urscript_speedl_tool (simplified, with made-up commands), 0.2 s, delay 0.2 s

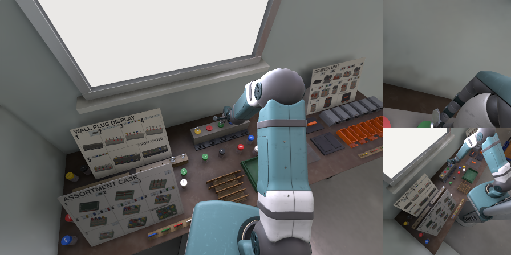R 178 776 598, -13 99 7, 18 -5 98, 0, tips 15 38 124, 16 56 126, 7 45 65. Base. Camera 910, 0 82 58, 100 0 0

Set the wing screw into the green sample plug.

speedl(in_tool([-0.004, 0.000, 0.039, 0.00, 0.00, 0.00]), a=5)
rq_move(255)
set_thumb([0.000, 0.000, 0.000])
set_index([0.000, 0.000, 0.000])
set_middle([0.000, 0.000, 0.000])
set_base([0.000, 0.000, 0.00])
